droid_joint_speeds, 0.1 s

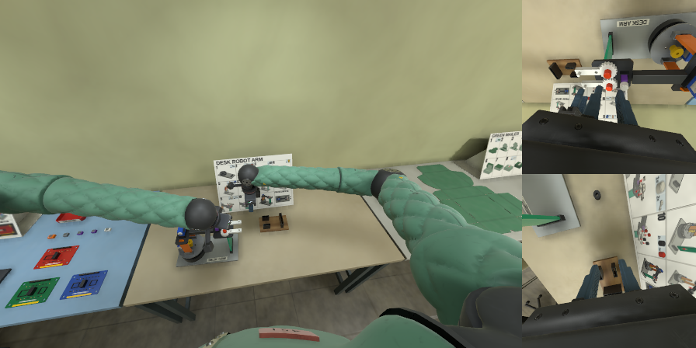R joints 61 33 -85 109 -117 87 -12, 654 -33 147, 0 0 -100, 100 -4 0, 35. L joints 82 45 -112 140 39 -75 87, 521 88 241, 39 -13 -91, 32 95 1, 25. Torso joints 930. Base. Camera 147 -11 843, 72 -10 -69, -14 -99 0

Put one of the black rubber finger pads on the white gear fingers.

[0.00, 0.00, 0.00, 0.00, 0.00, 0.00, 0.00, 0.68, 0.29, 0.07, -0.13, -0.47, 0.61, 0.42, -0.98, 0.68, -0.003, 0.000, 0.000, 0.00]
